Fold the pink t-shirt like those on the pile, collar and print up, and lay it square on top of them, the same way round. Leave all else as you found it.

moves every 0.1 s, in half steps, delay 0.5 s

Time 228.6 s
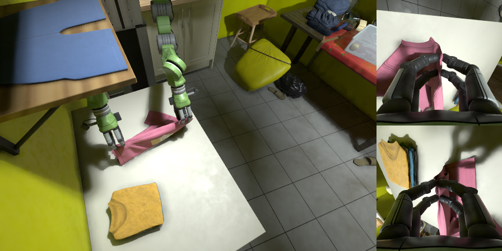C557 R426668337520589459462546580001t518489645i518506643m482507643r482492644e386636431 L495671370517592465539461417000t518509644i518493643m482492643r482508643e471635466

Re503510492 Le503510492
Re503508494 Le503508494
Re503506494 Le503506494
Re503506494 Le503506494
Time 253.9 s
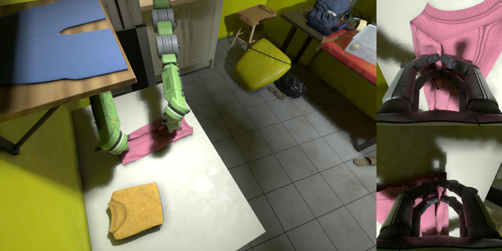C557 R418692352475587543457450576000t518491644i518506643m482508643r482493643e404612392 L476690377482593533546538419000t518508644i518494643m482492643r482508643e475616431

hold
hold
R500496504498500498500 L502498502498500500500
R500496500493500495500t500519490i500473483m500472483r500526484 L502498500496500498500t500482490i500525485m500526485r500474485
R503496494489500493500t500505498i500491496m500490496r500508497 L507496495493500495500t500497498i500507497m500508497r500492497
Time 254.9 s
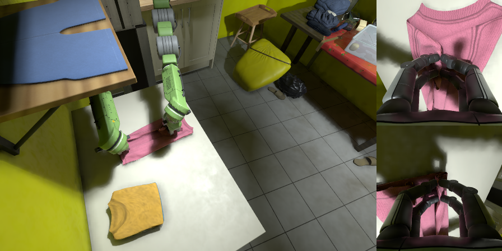C557 R418692351477589540456454577000t518490644i518506643m482508644r482493643e403615395 L477691375483594530546534418000t518508644i518494643m482492643r482508643e475617432

R504464496474500485500 L507466489481500490500t500499500m500501500
R500450500472500485500t500501499 L505456495479500490500r500499500
R497440506474500485500i500499500 L500448502483500490500
R495438509479500488500 L499444508487500492500
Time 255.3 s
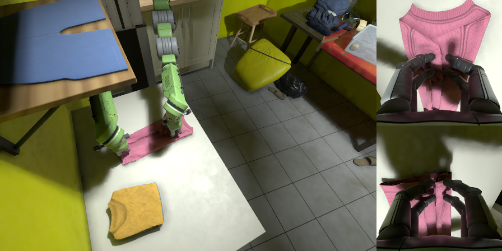C557 R420690347484594529453467582023t518480647i518519647m482519647r482481647e400620401 L480689371489597520548523415027t518522647i518479647m482479646r482521646e474621435

R495448511485500492500e485494528 L497450510491500495500e497500508
R497462510491500495500 L497462510
R499478508 L497480508498500498500
L500494504
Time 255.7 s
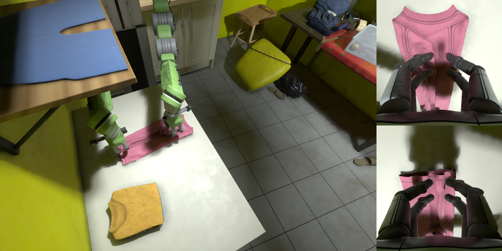C557 R421682345494599510451488586023t518481646i518520647m482519646r482481647e395627412 L482681368496600506549507413027t518521647i518478647m482479647r482521647e472625442

hold
hold
hold
hold
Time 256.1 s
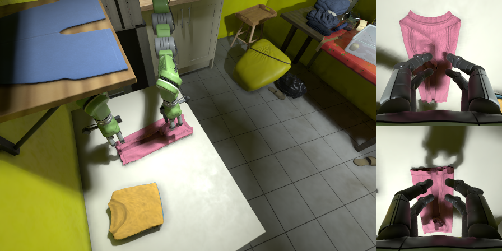C557 R420672347500600499451501587022t518481646i518519647m482519646r482481647e392627418 L481672369499600500549500413027t518521647i518478647m482479647r482521647e471625444

hold
hold
hold
B499502499
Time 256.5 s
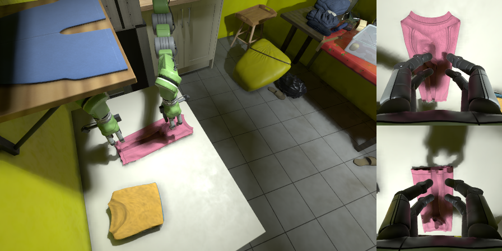C557 R420672347500600500451500587022t518481646i518519647m482519646r482481647e392626417 L481672369500600500549500413027t518521647i518478647m482479647r482521647e471625444

B497509498
L502498502 B493519496
B489529493
B485538490
B482547488
B480554487
B478559486
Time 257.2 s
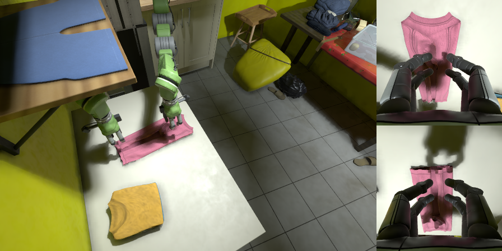C557 R421672349501600500451500587022t518481646i518519647m482519646r482481647e394626420 L482672370500600501549500413027t518521647i518478647m482479647r482521647e473625447

B477563484
B475566483
B475567483
B475566484
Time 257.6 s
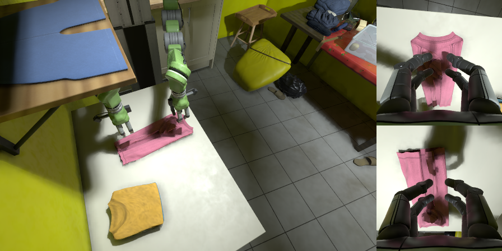C557 R431672363500600500454500589022t518481646i518519647m482519646r482481647e406626435 L493672383500600500546500411027t518521647i518478647m482479647r482521647e486625459

B477563485
B478559485
B480554487
B482547488
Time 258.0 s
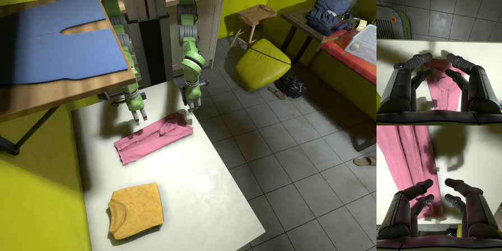C557 R445672382500600500458500591022t518481646i518519647m482519646r482481647e423626455 L507672399500600500542500409027t518521647i518478647m482479647r482521647e504625475

B485539490
B489529493
B493519496
B497509498
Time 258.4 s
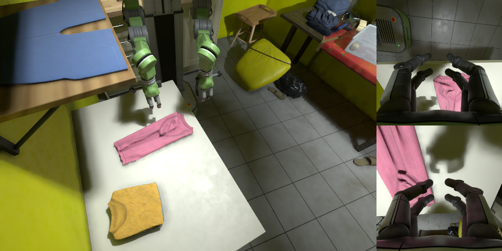C557 R459672399500600500462500592022t518481646i518519647m482519646r482481647e440626472 L522672413500600500538500407027t518521647i518478647m482479647r482521647e521625489

B500504497
B503505494
B507509488
B510514483
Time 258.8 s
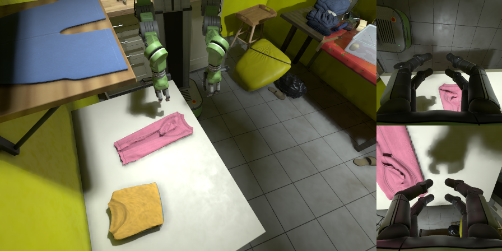C557 R467671408500600500464500593022t518481646i518519647m482519646r482481647e449626481 L531672421499600500536500407027t518521647i518478647m482479647r482521647e531625496

B513519477
B516524472
B519528467
B522532462
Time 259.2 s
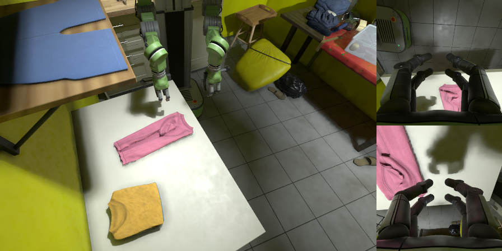C557 R466672408500600500466500594022t518481646i518519647m482519646r482481647e450626482 L529672419500600500534500406027t518521647i518478647m482479647r482521647e532625495

B524535457
B527538452
B530542448
B533545445
